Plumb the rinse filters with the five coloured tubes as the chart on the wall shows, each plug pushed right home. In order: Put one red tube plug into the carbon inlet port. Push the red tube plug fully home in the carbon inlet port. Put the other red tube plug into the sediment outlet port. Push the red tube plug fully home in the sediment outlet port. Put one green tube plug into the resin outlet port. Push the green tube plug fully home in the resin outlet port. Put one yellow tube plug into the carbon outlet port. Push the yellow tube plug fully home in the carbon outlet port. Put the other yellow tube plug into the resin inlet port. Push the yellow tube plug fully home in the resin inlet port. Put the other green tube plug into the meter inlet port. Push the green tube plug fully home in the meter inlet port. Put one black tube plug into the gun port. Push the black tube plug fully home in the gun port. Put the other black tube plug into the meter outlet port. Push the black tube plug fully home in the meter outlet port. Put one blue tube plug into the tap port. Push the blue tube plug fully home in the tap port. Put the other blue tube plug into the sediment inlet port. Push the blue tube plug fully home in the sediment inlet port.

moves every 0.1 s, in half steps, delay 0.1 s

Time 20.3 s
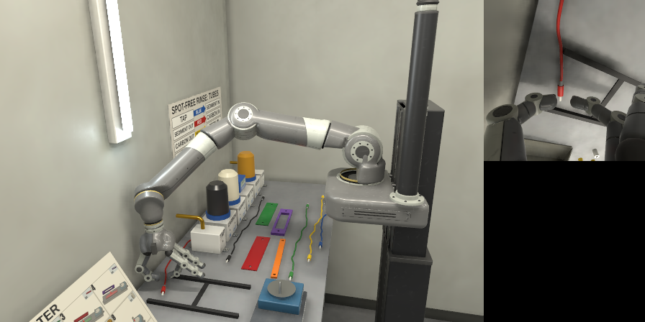C517 R431683508509599495599491507022t500476658i530625657m500521660r470625657e499563552

R498544504500502498500m500501500e494550506
R500532500e496530498
R500520500e498516500
R500510500
hold
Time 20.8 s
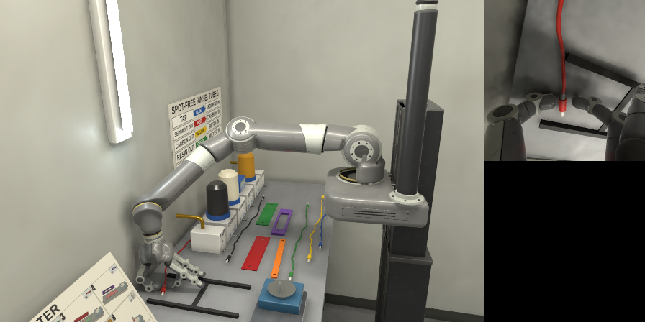C517 R430692509511599494599490505023t500476658i530625657m500523660r470625657e498576554

R502504500
hold
Rt500499501
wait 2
Rt500504501m500495500
hold
Rm500495500
Rt500503500m500495500
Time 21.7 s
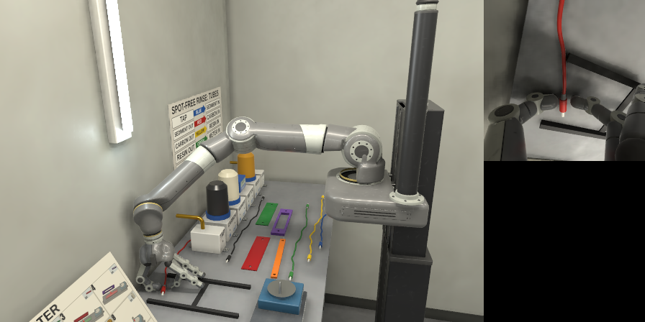C517 R430692509510599494599490505020t500477658i530625657m500520660r470625657e498576554

Rt500503500m500495500
Rt500503500m500495500
Rt500503501m500495500
Rt500501499i500499501m500495497r500499501
Rt500507496i500496503m500486491r500496503
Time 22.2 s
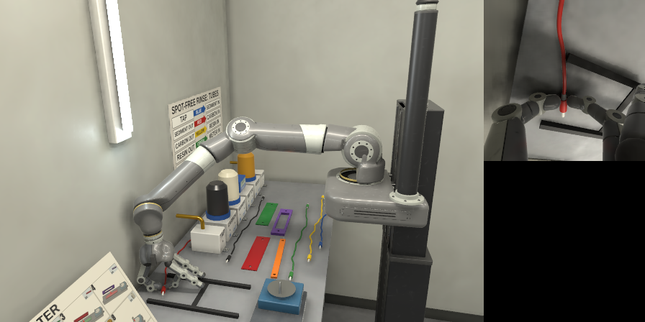C517 R430692509510599494599490505009t500482658i530625657m500514661r470625657e498576554

Rt500513491i500493506m500478484r500493506
Rt500514491i500493506m500476484r500493506
Rt500515492i500492506m500476485r500492506
R500494500t500515492i500492506r500492506
R500484500i500492506r500492506
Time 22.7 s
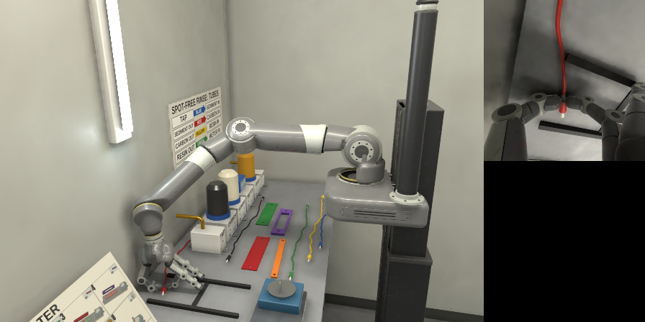C517 R431692509511599495599489505005t500483656i530620661m500511659r470617664e498576554

R498472500i500492506m500476484r500492505
R498460500i500492505r500493505e503480510
R498464500i500492505r500496502e505484510
R500484502i500492505r500497502e500494504
Ri500492505r500501499
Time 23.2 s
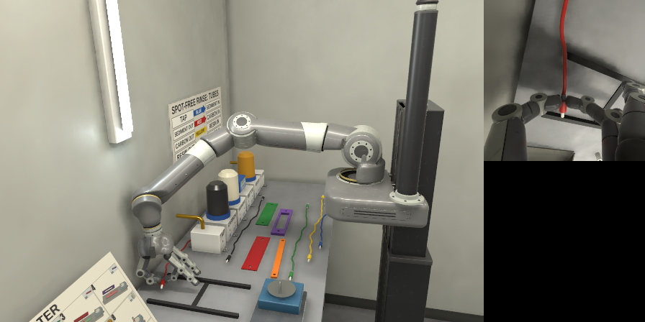C517 R430685509511599494599490505005t500483657i530607670m500511659r470607671e499572556

hold
hold
hold
Ri500508494r500506496
Ri500514491
Ri500515490r500506496
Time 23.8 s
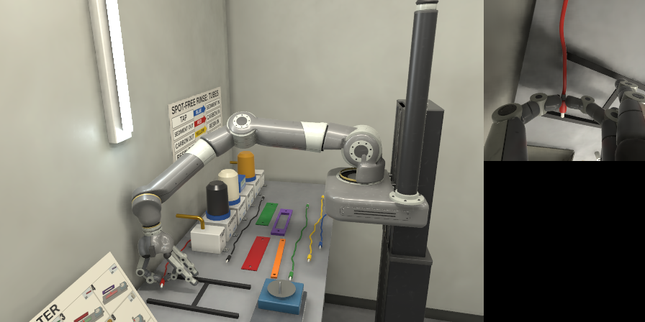C517 R430685509511599494599489506005t500483657i530601674m500511659r470603673e499571556

Ri500515490r500506496
Ri500514489r500506496
Ri500511491r500506496
Rr500506496
Ri500504496r500506496
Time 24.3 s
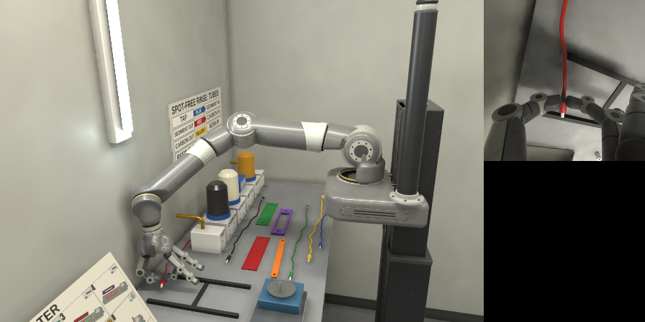C517 R430685509511599494599489506005t500483657i530623658m500511659r470608671e499571556

hold
hold
R516474495
R535450490
R567436482498500500500
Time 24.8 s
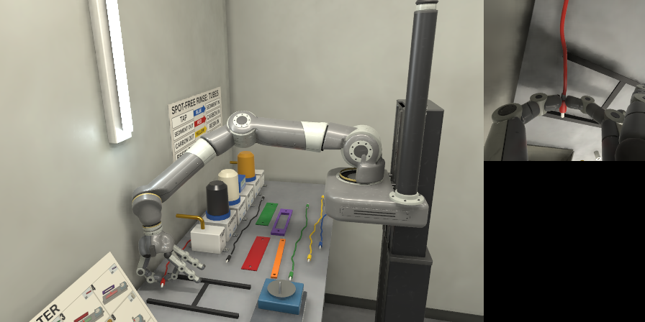C517 R431684509511599494599489505005t500483657i530625657m500511659r470612667e499569557

R594434474e535420546
R590406472492498499500
R573374475482498497500
R551350481474496496500
R533340486468496494500e561450568
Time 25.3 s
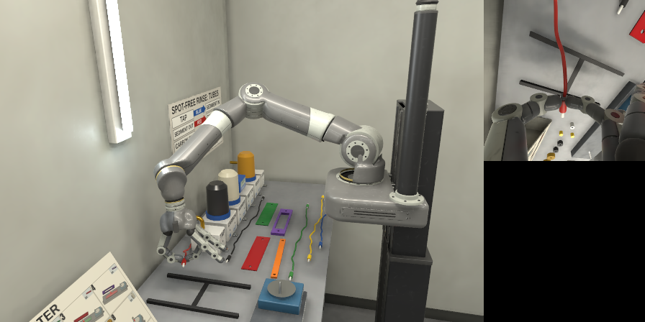C517 R452659502510599488599491507005t500483657i530625657m500511659r470613667e510546570

R523344486466496494500
R517358487466494494500e542494561
R519362483466494494500e527540572
R519356483466496494500e517574575
R521346487464496494500e508582562
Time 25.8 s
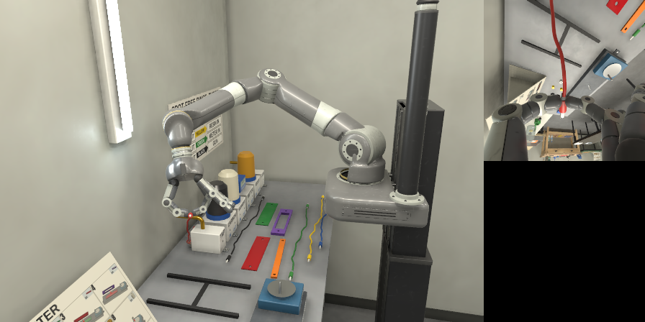C517 R460618497513591460599492514004t500483657i530625657m500511659r470613667e524540588

R523340486464496496500e501576544
R521338491464496496500e494570528
R520340505462494495500e485574515
R517342521462494495500e478576503
R514342535462494495500e465582484
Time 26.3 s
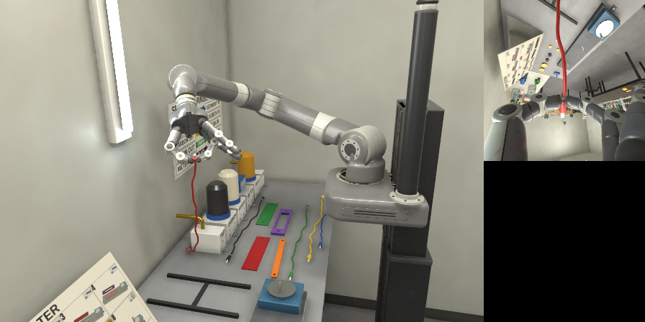C517 R466574494517573433598495520004t500483657i530625657m500511659r470613667e525559599

R515342547462496495500e462570474
R518348557464502494500e494516496
R524364567470510494500e526480524
R533406580483524491500e562472556
R536454592497536488500e587482576
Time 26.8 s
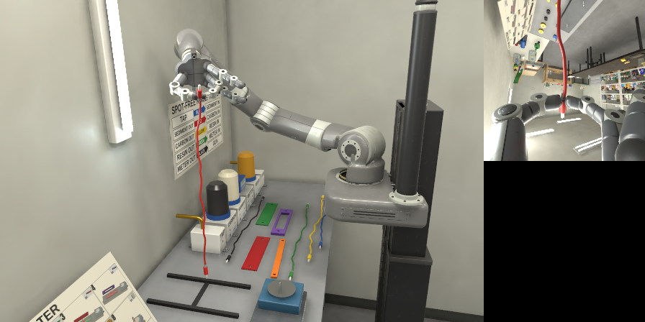C517 R472532507518548414598499520004t500484657i530625657m500511659r470613667e523567599

R537482604505540488500e597494578
R540492614507540489500e601496572
R540496628509542489500e610492565
R543498639511542487500e618484554
R548496645513540487500e621476542
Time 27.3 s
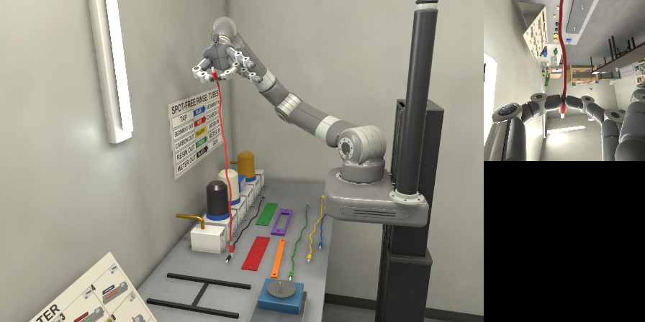C517 R482526536490551414598489481004t500484657i530625657m500511659r470613667e550564619

R550494645513540487500e622468530
R552494649513542487500e624462520
R556494653513542487500e621460508
R560498652513542487500e616458498
R562500650513542487500e611456489
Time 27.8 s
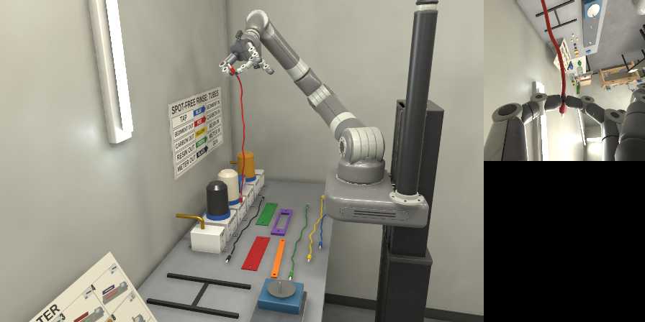C517 R496525578464562430580482443004t500484657i530625657m500511659r470613667e584558627

R562500648515542487500e601450479
R564498646515542487500e594438468
R564498648513542485500e587426456
R564498650513544485500e567430455
R564498648515544487500e543442459
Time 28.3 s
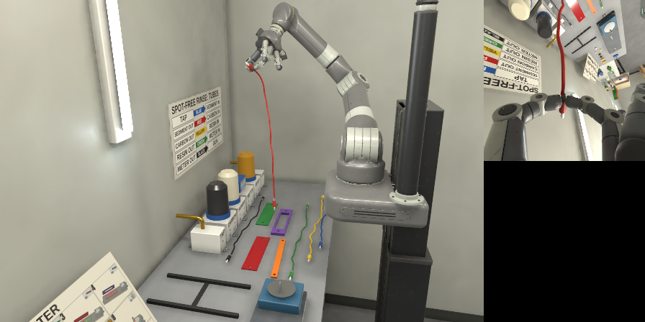C517 R513525619449573455549482415004t500484657i530625657m500511660r470613667e612544620

R564498646515542487500e524450464
R561496640513544487500e506454470
R557496631513544487500e494458476
R550500621515544485500e489466481
R543500607515542487500e483472487
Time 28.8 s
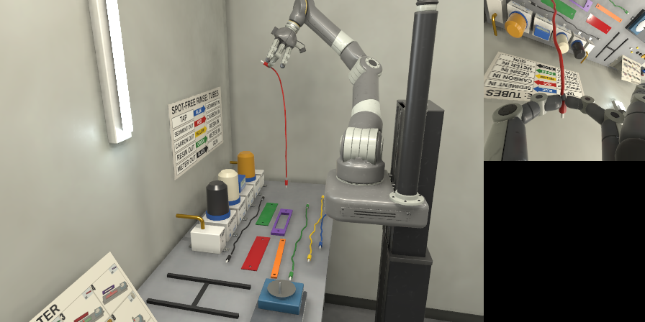C517 R530525659445582485509488401004t500484657i530625657m500511660r470613667e618531612

R537500598513538489500e477480491
R534506588511532489500e476486498
R527520574509524491500e486500505
R522536561508516495500e501516512
R521548545504508498500e519528515
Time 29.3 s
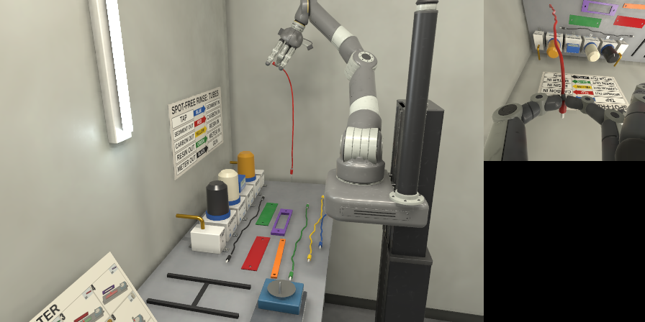C517 R541528684453588510476498403004t500484657i530625657m500511660r470613667e613527610

R518552525502504498500e535534514
R512554503e549538509
R507556484e556542504
R504556464500500498500e560544502
R501558448500498496500e558550502
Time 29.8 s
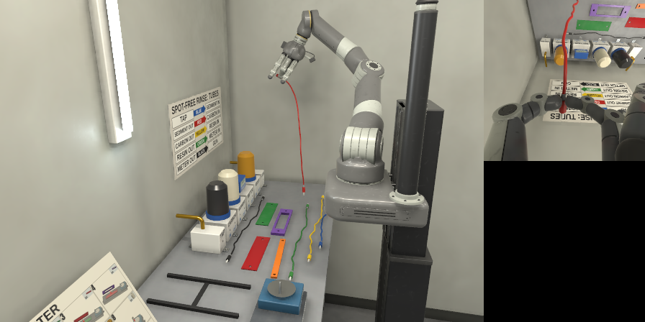C517 R545543690455588513472500404004t500484657i530625657m500511660r470613667e623537613

R498566436497498492500e556550500
R497578428495500490500e552548497
R493590418495500488500e548548495
R490602406493498486500e542556497
R489610396493498486500e531576508
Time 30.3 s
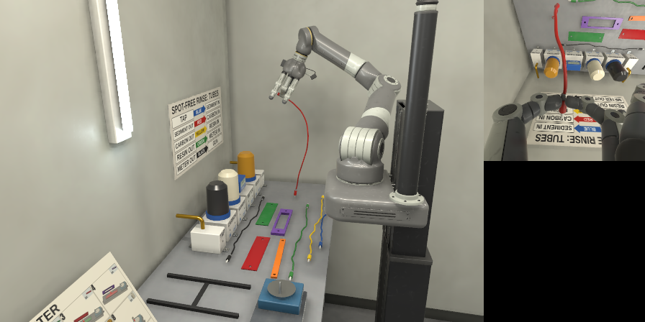C517 R545563671461591513472501404004t500484657i530625657m500511660r470613667e639551613

R489614391493498486500e519598515
R484616385493498486500e509596515
R484616383493500486500e501582512
R484616383493500484500e501572508
R485618387493498486500e491564509
